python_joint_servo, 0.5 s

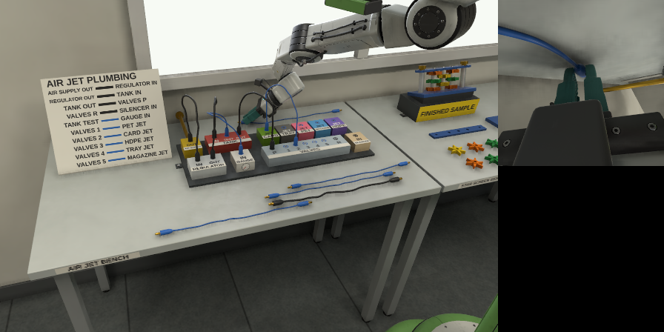R joints -7 71 122 44 -44 -62 66, 978 -29 21, 53 50 -68, -68 73 0, 13. Torso joints 547. Base. Camera -57 862 755, 62 -54 -57, -65 -76 2
arm.servo_j([-0.123, 1.235, 2.136, 0.769, -0.765, -1.075, 1.147])
arm.gripper.move(0.013)
torso.move(0.547)
base.move(0.000, 0.000, 0.000)

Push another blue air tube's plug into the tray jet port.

arm.servo_j([-0.176, 1.318, 2.096, 0.919, -0.837, -1.208, 1.119])
arm.gripper.move(0.000)
